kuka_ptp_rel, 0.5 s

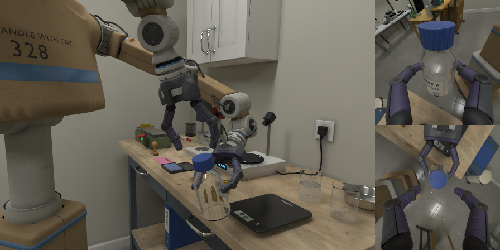R joints 100 -7 -100 84 -66 -4 -165, 413 52 259, 25 24 -94, 95 -26 18, 70, tips 0 -44 146, 0 43 147. L joints 69 13 -105 31 -43 67 101, 444 85 154, -21 -86 -46, -94 31 -16, 61, tips 0 41 146, 0 -37 146. Torso joints 719. Camera 558 -469 380, -29 94 -15, 95 30 1

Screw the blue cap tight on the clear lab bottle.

R: PTP_REL {A1 0.18, A2 0.24, A3 0.25, A4 0.74, A5 -0.28, A6 -0.09, A7 0.48}
R: GRIP(70.1)
L: PTP_REL {A1 -0.12, A2 1.06, A3 1.60, A4 1.95, A5 -1.46, A6 -1.75, A7 -1.05}
L: GRIP(46.1)
